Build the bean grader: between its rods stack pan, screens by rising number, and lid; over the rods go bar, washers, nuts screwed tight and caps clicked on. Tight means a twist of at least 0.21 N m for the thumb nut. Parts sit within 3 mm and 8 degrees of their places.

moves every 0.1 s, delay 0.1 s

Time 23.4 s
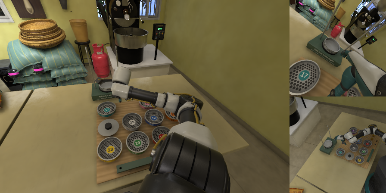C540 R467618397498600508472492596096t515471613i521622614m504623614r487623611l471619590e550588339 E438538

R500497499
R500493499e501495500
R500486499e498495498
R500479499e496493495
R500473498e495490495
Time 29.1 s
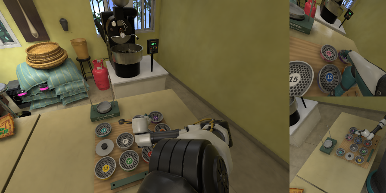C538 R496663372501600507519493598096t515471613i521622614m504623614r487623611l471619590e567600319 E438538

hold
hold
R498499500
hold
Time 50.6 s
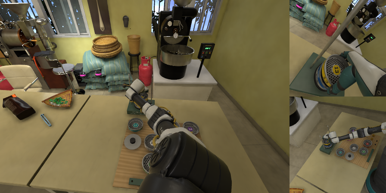C539 R492653441502600506522494597096t515488622i521614619m504610624r487605622l472604603e518603338 E438538

hold
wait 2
R502496498
hold
R502496498
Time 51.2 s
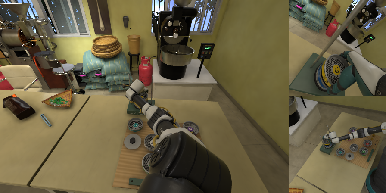C539 R492653441502600506522493597096t515488622i521614619m504610624r487605622l472604603e518604338 E438538

hold
hold
R500502497t498509502r500495501
R500507497501500501500
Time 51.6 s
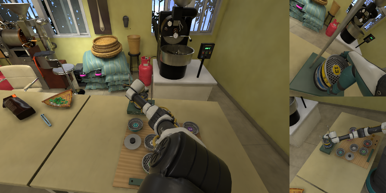C539 R492653441502600506522493597096t515488622i521614619m504610624r487605622l472604603e518604338 E438538

R500510496
R500508497
R500506498
R500505498
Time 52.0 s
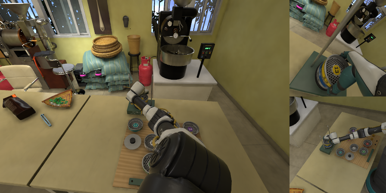C539 R492657440501600507522493597096t515488622i521614619m504610624r487604622l472604603e518605337 E438538

R500503498t498509502i500492503m500491502r501497501
hold
hold
Rt499507501i500494502m500493501
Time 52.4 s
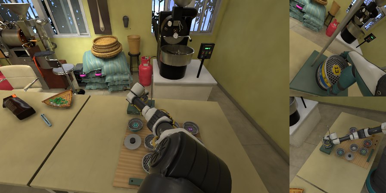C538 R492659440501600508522492597096t515488622i521614619m504610624r487604622l472604603e516605337 E438538

R500498498t500502501i500498501m500498501r500499500
Rt500498499i500501499m500501499r500501500l500501499
Rt500496498i500503498m500503498r500503499l500503498
R500490499t500496497i500505496m500505496r500505498l500506496
R500479497t500488493i500513490m500514489r500517489l500513491
R497467490501501500500t500488494i500509494m500510492r500516490
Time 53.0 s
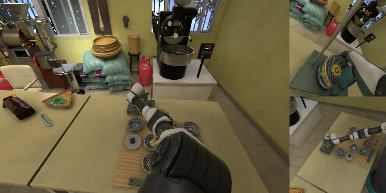C539 R492659440501600507522493597096t515485621i521616618m504612623r487606622l472604603e517605337 E438538

R494464480500502500500i500502499
R490470465500504500500t500496497l499504496
R490479454499507500500l499504496
R500490449499511500500
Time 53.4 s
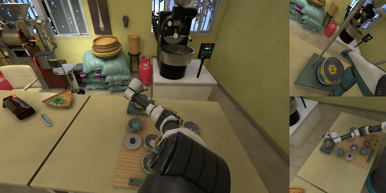C539 R490646434502600508525492596096t515472614i521623613m504623615r487623611l472614595e527604336 E438538

R513498453499515500500
R529507464499518500500
R540512475499519500500
R547516484499519500500l499504497
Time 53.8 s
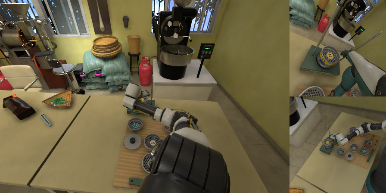C538 R494645416503600508543492590096t515472613i521622614m504623615r487623611l472615594e542603334 E438538

R548518489499518500500
R549520492499518500500l499504496
R548521495499518500500
R544522498499518500500l500501499
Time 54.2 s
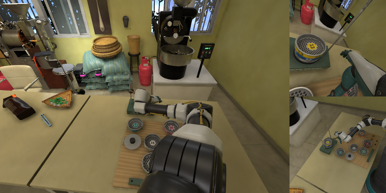C538 R512653411504600506564493576096t515472613i521622614m504623615r487623611l471618591e555590335 E438538

R538521501499517500500
R528518504500513499500
R517514505500509499500
R508508502
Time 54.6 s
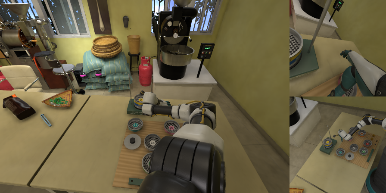C538 R528662412505600504580494560096t515472613i521622614m504623615r487623611l471619590e556591334 E438538

R502502500
hold
hold
hold
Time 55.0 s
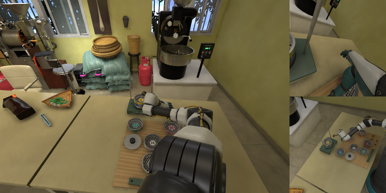C538 R530665413506600503582493557096t515472613i521622614m504623615r487623611l471619590e554595332 E438538

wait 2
R499498500500501500500
hold
R498498499
hold
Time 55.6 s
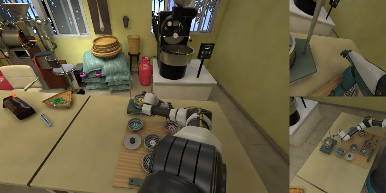C538 R530665413506600503582493556096t515472613i521622614m504623615r487623611l471619590e553596332 E438538

hold
hold
R500498499 B497500500
B487500500
B474501500
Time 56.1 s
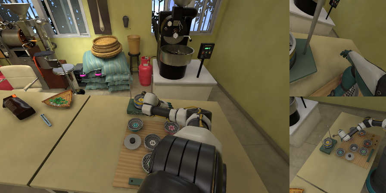C539 R530665413506600503582493556096t515472613i521622614m504623615r487623611l471619590e554596332 E438538

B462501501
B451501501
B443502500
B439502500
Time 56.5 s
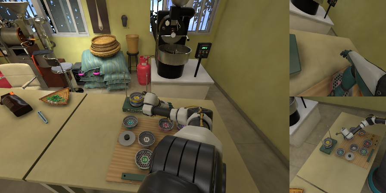C539 R531665412506600503582493556096t515472613i521622614m504623615r487623611l471619590e556595332 E438538

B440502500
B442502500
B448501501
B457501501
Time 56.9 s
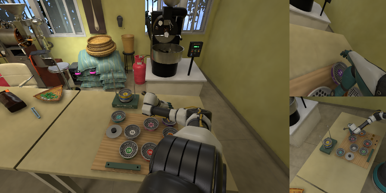C538 R530665413505600503582494557096t515472613i521622614m504623615r487623611l471619590e555596331 E438538

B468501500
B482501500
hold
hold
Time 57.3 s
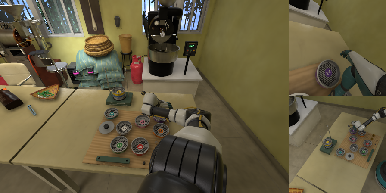C538 R528665414505600504582494557096t515472613i521622614m504623615r487623611l471619590e550597334 E438538

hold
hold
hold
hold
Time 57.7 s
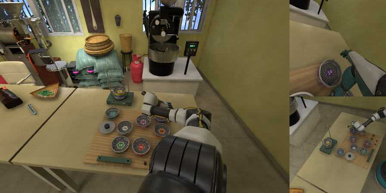C539 R530665413506600503582493556096t515472613i521622614m504623615r487623611l471619590e554597332 E438538

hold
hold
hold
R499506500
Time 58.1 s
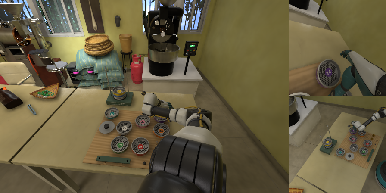C538 R530665413506600503582493556096t515472613i521622614m504623615r487623611l471619590e553596333 E438538

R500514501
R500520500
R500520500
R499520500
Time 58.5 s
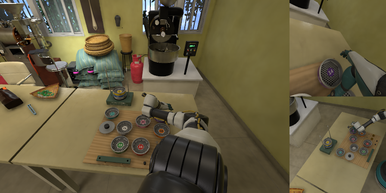C538 R530669414506600503582494556096t515472613i521622614m504623615r487623611l471619590e550602330 E438538

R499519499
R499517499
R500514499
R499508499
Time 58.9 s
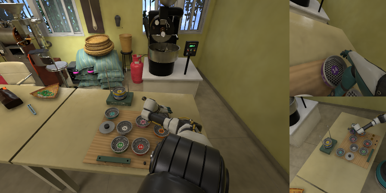C538 R530678414506600503582494557096t515472613i521622614m504623615r487623611l471619590e544609327 E438538

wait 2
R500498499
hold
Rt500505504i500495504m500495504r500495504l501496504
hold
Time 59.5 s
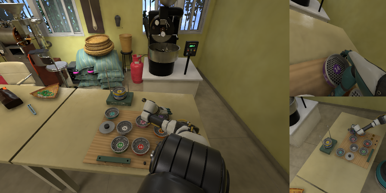C538 R530681414506600503582493556096t515472613i521622614m504623615r487623611l471619590e541611327 E438538

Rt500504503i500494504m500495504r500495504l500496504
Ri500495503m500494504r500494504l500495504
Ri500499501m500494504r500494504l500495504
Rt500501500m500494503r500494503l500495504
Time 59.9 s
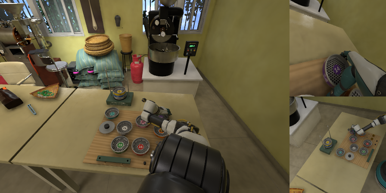C538 R530681414506600503582493556096t515476617i521617618m504617619r487617616l472614595e541611327 E438538

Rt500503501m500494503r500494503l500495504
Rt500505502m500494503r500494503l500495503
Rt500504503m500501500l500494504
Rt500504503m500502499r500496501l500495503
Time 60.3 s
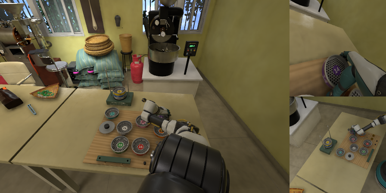C538 R530681414506600503582493556096t515479618i521617618m504610624r487609620l472608600e541611327 E438538

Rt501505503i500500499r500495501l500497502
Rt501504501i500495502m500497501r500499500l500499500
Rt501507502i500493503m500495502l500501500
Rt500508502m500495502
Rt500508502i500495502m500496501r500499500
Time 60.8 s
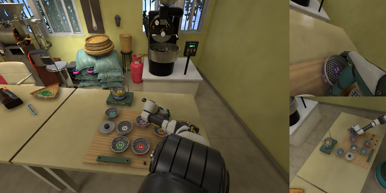C538 R530681414506600503582493557096t515483621i521615619m504611623r487605621l472603603e542611327 E438538

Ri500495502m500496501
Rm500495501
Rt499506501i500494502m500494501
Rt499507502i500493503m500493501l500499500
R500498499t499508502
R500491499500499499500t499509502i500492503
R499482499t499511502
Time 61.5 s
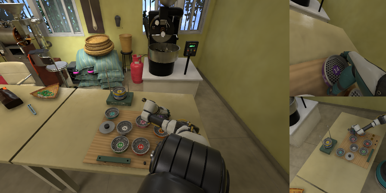C538 R530681414506600503582493556096t515487622i521613620m504609624r487605621l472603603e542611327 E438538

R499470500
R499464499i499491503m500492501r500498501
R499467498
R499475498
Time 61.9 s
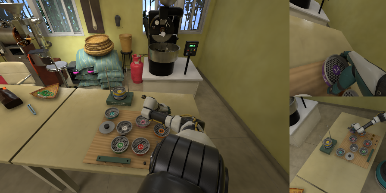C539 R530672414506600504582493557096t515489622i521613620m504610624r487605621l472603602e548604329 E438538

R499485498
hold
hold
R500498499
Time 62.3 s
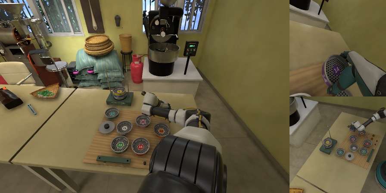C538 R530665414506600504582493557096t515489622i521613620m504610624r487605622l472603602e552598332 E438538

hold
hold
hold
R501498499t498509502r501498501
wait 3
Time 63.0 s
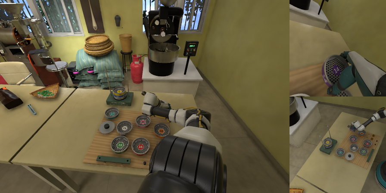C538 R530665414506600503582493557096t515488622i521612620m504609624r487604622l472603602e552597332 E438538

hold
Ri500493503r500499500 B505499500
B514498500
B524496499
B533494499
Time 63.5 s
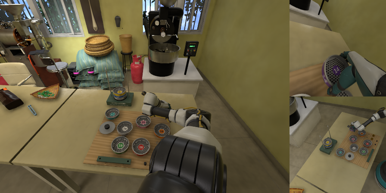C538 R530665414506600504582493557096t515488622i521613620m504609624r487604622l472603602e550598334 E438538

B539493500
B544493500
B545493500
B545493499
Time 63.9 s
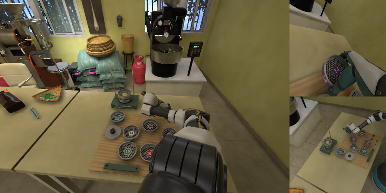C539 R530666414506600503582493557096t515488622i521613620m504609624r487604622l472603602e552598332 E438538

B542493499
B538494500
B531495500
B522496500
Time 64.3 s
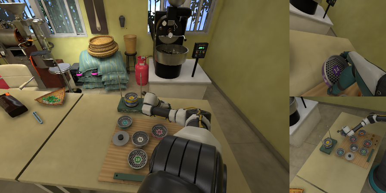C539 R531666413506600503582493557096t515488622i521613620m504609624r487604622l472603602e553597332 E438538

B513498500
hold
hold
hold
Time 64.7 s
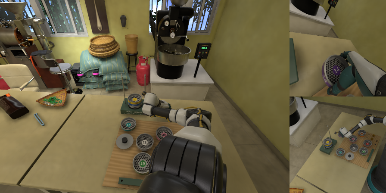C539 R531666413507600503582493557096t515488622i521613620m504609624r487604622l472603602e554597331 E438538

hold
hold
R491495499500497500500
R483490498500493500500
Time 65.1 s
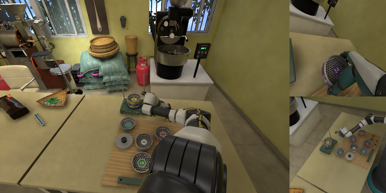C538 R530665414506600503582493557096t515488622i521613620m504609624r487604622l472603602e552597332 E438538

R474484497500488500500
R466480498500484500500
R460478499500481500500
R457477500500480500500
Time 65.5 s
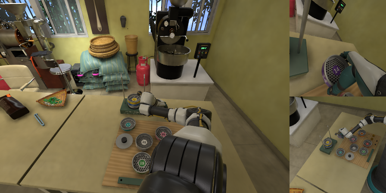C539 R521661413506600504572493569096t515488622i521613620m504609624r487604622l472603602e553596333 E438538

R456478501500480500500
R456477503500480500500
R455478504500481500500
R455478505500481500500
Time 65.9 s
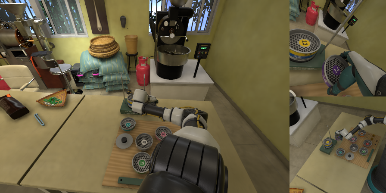C538 R506654414505600505554493584096t515488622i521613620m504609624r487604622l472603602e549599333 E438538

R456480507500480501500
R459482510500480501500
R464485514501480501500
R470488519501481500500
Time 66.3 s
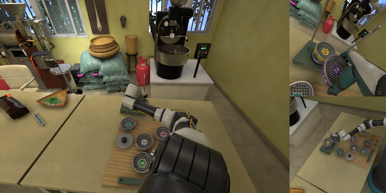C538 R487645417503600506526494596096t515488622i521613620m504609624r487604622l472603602e539604334 E438538

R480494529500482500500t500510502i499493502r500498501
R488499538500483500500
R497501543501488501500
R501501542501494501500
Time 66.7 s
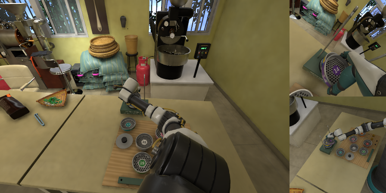C538 R478643429501600506500494600096t515489622i521613620m504609624r487604623l472603602e526605336 E438538

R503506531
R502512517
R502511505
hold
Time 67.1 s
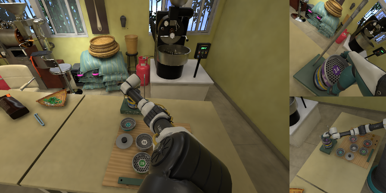C539 R478645441500600506494494600096t516489622i521613620m504609624r487604623l472603602e512601339 E438538

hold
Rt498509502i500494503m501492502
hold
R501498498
